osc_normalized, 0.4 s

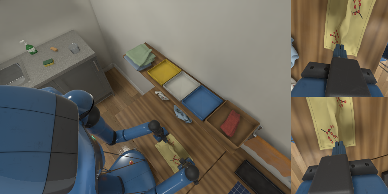R 466 -115 75, 11 33 -94, 96 21 19, 2. L 430 64 75, 24 -26 -94, -96 -21 -19, 3. Base. Camera 260 -185 1138, 15 52 -84, 91 -41 -9

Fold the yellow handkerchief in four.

[0.119, 0.115, 0.190, 0.050, -0.191, 0.074, 0.95, 0.061, 0.101, 0.195, 0.043, -0.197, 0.073, 0.88, 0.000, 0.000, 0.000]
